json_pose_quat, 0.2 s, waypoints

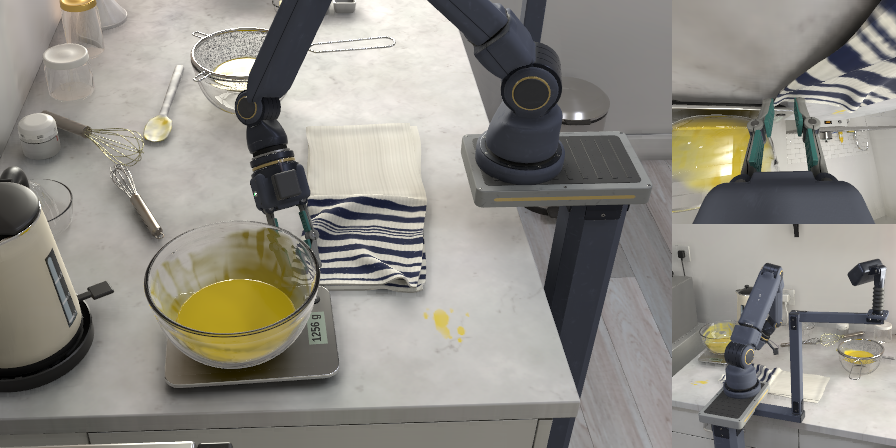R 443 155 29, -24 61 -76, -94 -35 2, 26. Camera 441 1156 879, -4 -79 -62, -100 4 0
{"arm": {"position": [0.443, 0.155, 0.029], "rotation": [0.191, -0.767, 0.538, 0.293], "gripper": 0.026}}

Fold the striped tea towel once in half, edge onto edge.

{"arm": {"position": [0.444, 0.153, 0.030], "rotation": [0.191, -0.767, 0.539, 0.293]}}
